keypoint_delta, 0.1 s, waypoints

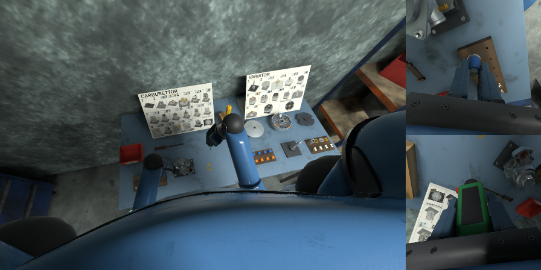R 46 673 324, -25 95 20, -62 0 -79, 46. L -217 824 198, -10 99 4, -35 0 -94, 19. Base. Camera 930, 0 89 46, 100 0 0

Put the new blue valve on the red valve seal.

R500499500490501488508501510 L583475493507501511507500494 B500500500
